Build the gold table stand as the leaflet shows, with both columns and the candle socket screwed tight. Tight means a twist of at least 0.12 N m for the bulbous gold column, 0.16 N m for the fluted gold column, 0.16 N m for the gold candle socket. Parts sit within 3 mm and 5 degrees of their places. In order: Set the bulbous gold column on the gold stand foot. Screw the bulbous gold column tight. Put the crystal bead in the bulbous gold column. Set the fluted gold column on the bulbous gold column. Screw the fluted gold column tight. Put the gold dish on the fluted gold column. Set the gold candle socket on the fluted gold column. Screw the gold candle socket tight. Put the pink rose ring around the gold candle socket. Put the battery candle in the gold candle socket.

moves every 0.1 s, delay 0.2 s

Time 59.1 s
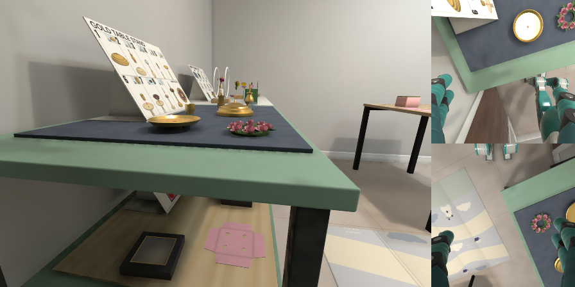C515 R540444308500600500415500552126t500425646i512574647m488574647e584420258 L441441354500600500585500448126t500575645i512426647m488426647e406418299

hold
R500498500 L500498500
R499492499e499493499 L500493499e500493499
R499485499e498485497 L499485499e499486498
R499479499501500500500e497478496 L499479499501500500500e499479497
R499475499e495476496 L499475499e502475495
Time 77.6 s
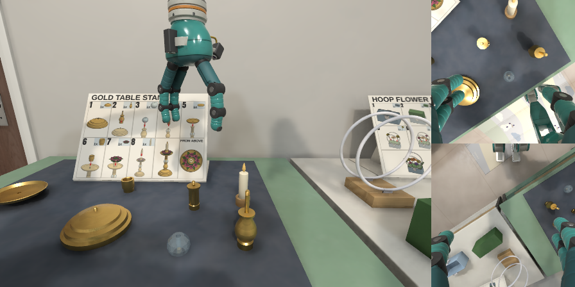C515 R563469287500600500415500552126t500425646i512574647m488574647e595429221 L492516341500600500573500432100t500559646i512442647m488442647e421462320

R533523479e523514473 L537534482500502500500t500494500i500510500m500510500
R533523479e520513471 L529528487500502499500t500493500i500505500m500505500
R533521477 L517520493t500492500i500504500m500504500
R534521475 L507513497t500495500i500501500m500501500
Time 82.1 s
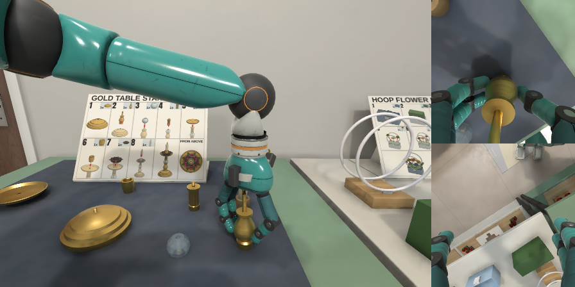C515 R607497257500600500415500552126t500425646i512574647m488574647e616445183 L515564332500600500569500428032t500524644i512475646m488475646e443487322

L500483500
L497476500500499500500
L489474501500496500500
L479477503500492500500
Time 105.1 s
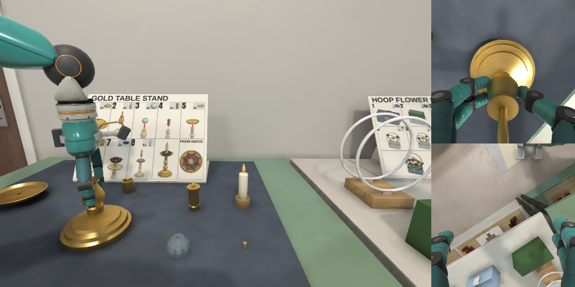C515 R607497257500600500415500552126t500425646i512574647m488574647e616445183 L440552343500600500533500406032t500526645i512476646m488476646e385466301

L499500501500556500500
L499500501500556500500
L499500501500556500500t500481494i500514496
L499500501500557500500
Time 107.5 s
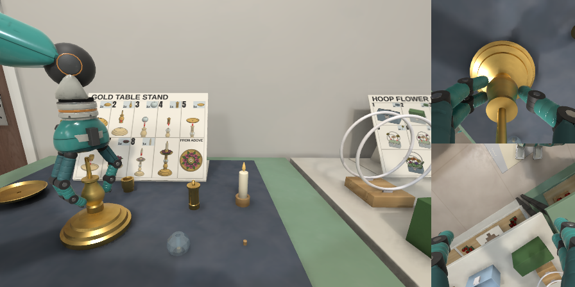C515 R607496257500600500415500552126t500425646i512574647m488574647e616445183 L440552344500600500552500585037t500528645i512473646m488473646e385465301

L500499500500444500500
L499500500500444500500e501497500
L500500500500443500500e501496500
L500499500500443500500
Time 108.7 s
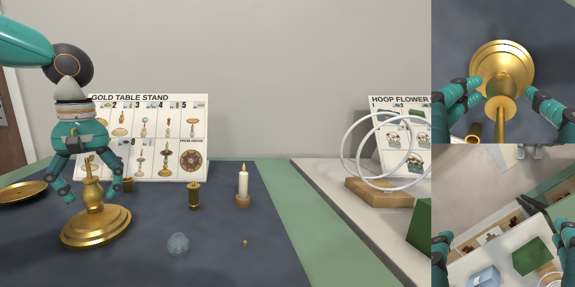C515 R607496257500600500415500552126t500425646i512574647m488574647e616445183 L439552343500600500412500452054t500536645i512465646m488465646e385465300

L501500500500444500500t500497500i500504500m500504500
L501501500500443500500t500489500i500512500m500512500
L501500500500446500500
L500500500500466500500t500489500i500511500m500511500
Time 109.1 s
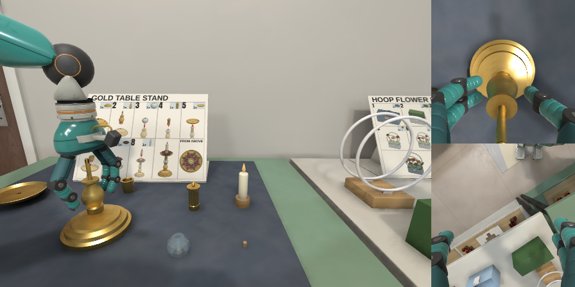C515 R607497257500600500415500552126t500425646i512574647m488574647e616445183 L440552343500600500475500403053t500536645i512466646m488465646e385465301

Lt500498500i500501500m500501500
Lt500491497i500507498m500506498
Lt500482493i500513495m500512495
Lt500479492i500516494m500515495
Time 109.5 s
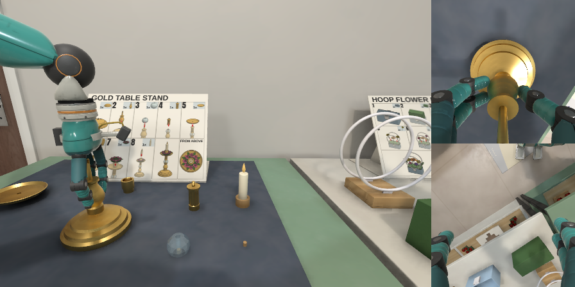C515 R607497257500600500415500552126t500425646i512574647m488574647e616445183 L440552343500600500526500404035t500527646i512475647m488475647e385465301

L500500500t500478492i500518494m500517495
L500500500500511500500
L500500500500531500500
L500501500500545500500
L500501500500549500500
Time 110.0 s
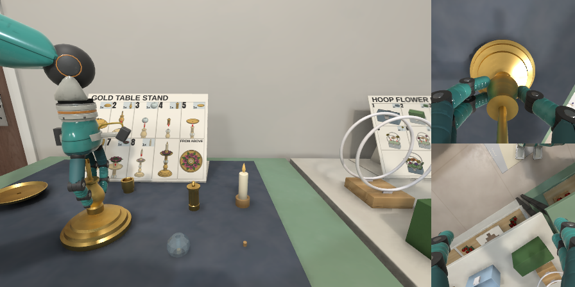C515 R607497257500600500415500552126t500425646i512574647m488574647e616445183 L440552343500600500514500401032t500525645i512475646m488476646e385465301

L500501500500549500500
L500501500500550500500e501497500
L500501500500551499500
L500501500500551499500
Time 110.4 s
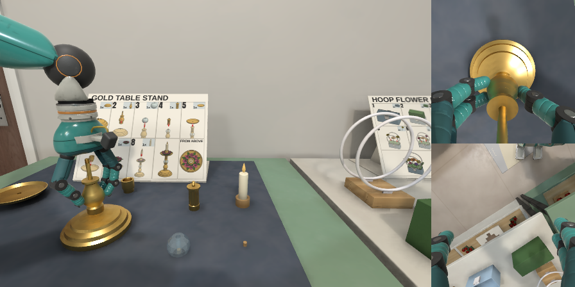C515 R607497257500600500415500552126t500425646i512574647m488574647e616445183 L440552343500600500445500416032t500525644i512475646m488476646e385466301

L500501500500545500500
L500501500500536500500
L500501500500530500500
L500501500500527500500
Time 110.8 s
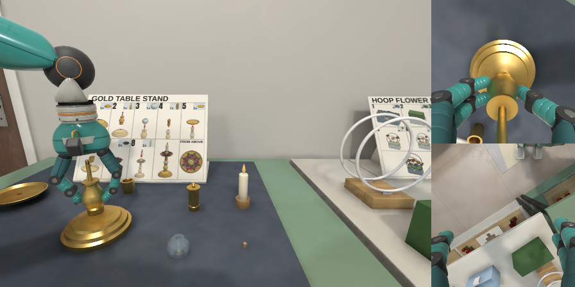C515 R607498257500600500415500552126t500425646i512574647m488574647e616445183 L440553343500600500404500470032t500525645i512475646m488476646e385466301

L500501500500527500500
L500500500500527500500
L500500500500527500500
L500500500500527500500
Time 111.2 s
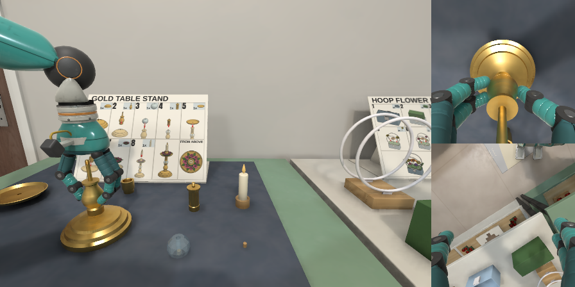C515 R607497257500600500415500552126t500425646i512574647m488574647e616445183 L440553343500600500401500511032t500525645i512475646m488476646e385466301

L500500500500527500500
L500500500500527500500
L500500500500527500500
L499500500500527500500e501497501
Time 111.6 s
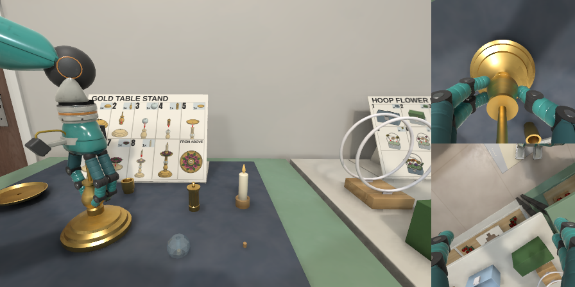C515 R607497257500600500415500552126t500425646i512574647m488574647e616445183 L440553343500600500413500549032t500525645i512476646m488476646e385466301

L499500500500527500500
L499500500500527500500
L499500500500527500500
L499501500500526500500
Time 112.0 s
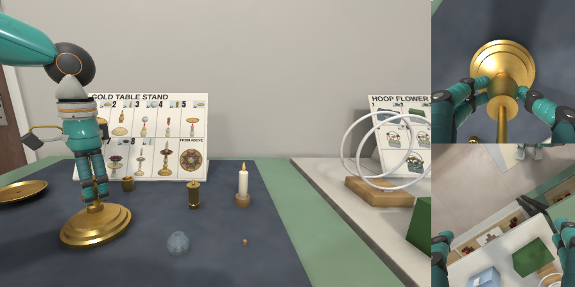C515 R607496257500600500415500552126t500425646i512574647m488574647e616445183 L440551343500600500439500580032t500525645i512475646m488476646e385464301

L499501500499526500500
L499501500499527500500
L499501500500527500500
L499501500500527500500
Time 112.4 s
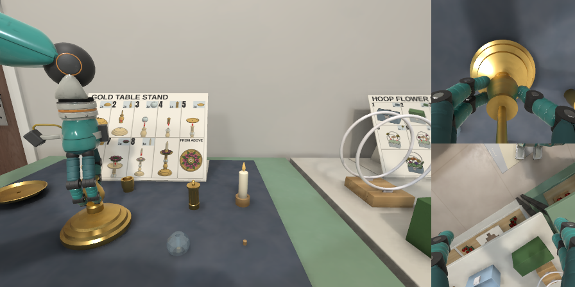C515 R607496257500600500415500552126t500425646i512574647m488574647e616445183 L440552343500600500475500597032t500525644i512475646m488476646e385465301

L499501500500527500500
L500501500500527500500
L500501500500527500500
L500500500500527500500
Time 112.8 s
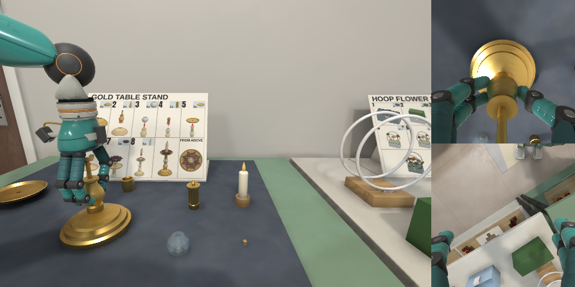C515 R607496257500600500415500552126t500425646i512574647m488574647e616445183 L440552343500600500510500600032t500525645i512475646m488476646e385465301

L500500500500498500500
hold
hold
hold
